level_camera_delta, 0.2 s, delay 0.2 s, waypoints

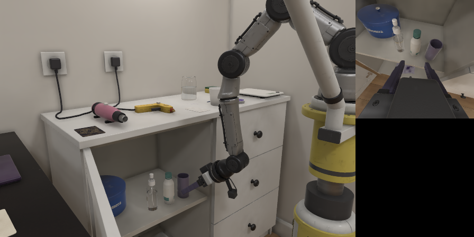R 42 478 865, -57 64 51, 67 0 74, 55. Camera 583, 0 24 97, 100 1 0

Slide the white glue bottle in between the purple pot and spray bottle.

R504498497
